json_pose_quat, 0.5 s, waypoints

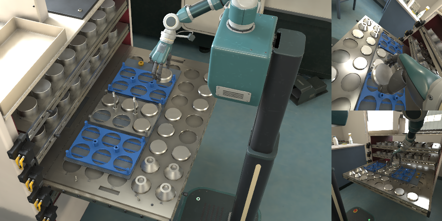R 373 -302 180, 0 0 -100, 24 97 0, 68, tips 15 6 125, 24 90 126, 6 88 125, -10 42 56, -22 42 51. Base. Camera -23 999 1394, 19 -66 -73, -96 -29 1
{"arm": {"position": [0.373, -0.302, 0.180], "rotation": [0.001, 0.123, 0.992, 0.002], "gripper": 0.068, "thumb": [0.015, 0.006, 0.125], "index": [0.024, 0.090, 0.126], "middle": [0.006, 0.088, 0.125], "ring": [-0.010, 0.042, 0.056], "little": [-0.022, 0.042, 0.051]}, "base": [0.000, 0.000, 0.000]}

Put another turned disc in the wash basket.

{"arm": {"position": [0.458, -0.176, 0.208], "rotation": [0.001, 0.211, 0.977, 0.006], "gripper": 0.053, "thumb": [0.017, 0.042, 0.119], "index": [0.023, 0.070, 0.125], "middle": [0.006, 0.072, 0.123], "ring": [-0.011, 0.042, 0.056], "little": [-0.021, 0.041, 0.052]}}
